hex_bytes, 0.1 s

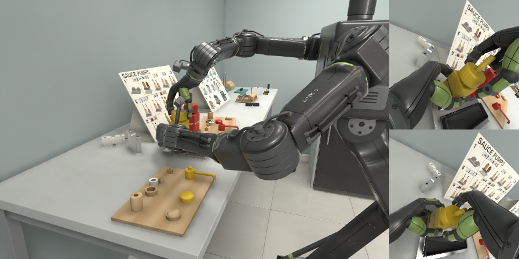R -50 230 901, 0 100 0, -72 0 70, 71, tips 15 4 124, 24 90 126, 6 90 125, -10 40 65, -21 39 59. L -57 295 895, 42 32 85, 90 -3 -44, 51, tips 15 -14 125, 23 -80 125, 6 -80 126, -10 -43 56, -22 -42 51. Base. Camera 372, 0 31 95, 100 0 0

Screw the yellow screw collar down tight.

7FD7FF7DC80080080042B8008008008008008008008008008008008008008008008008008008008008009DE7F788780F8067C48078027B8812800800800800800800800800800
